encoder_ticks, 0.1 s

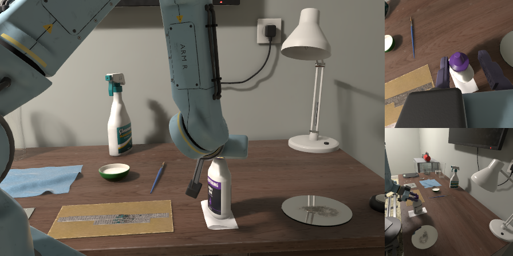R joints 11 42 -5 135 -26 -71 25, 551 -14 142, 77 41 -50, 47 -88 -1, 47. Torso joints 498. Camera -99 -473 399, 76 60 -24, 62 -79 -2
2171,2521,1989,3585,1752,1245,2338,47,498

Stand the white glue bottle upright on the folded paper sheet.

2179,2500,1987,3612,1746,1238,2335,47,498
